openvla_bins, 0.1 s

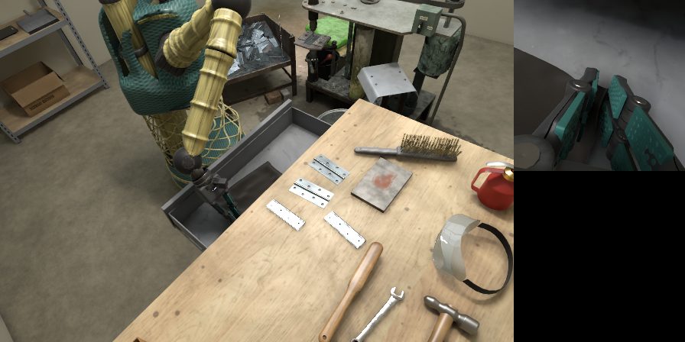R -75 143 1043, 57 75 32, -66 66 -36, 15. Camera 1673, -13 -62 -77

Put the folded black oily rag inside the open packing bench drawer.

127 127 127 128 128 128 33
